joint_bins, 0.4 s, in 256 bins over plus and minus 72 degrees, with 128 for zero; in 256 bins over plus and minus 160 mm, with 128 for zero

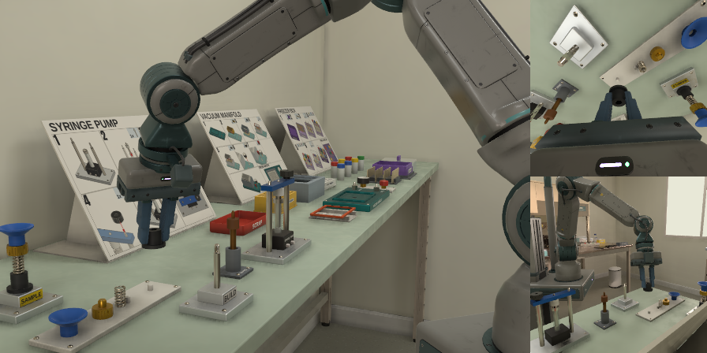R joints 69 33 46 104 -53 50 80, 478 -361 109, 7 -34 -94, 97 22 -1, 22. Torso joints 533. Camera 582 462 318, -32 -94 -15, -95 32 1

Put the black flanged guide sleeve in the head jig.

155 115 148 145 137 115 93 28 128
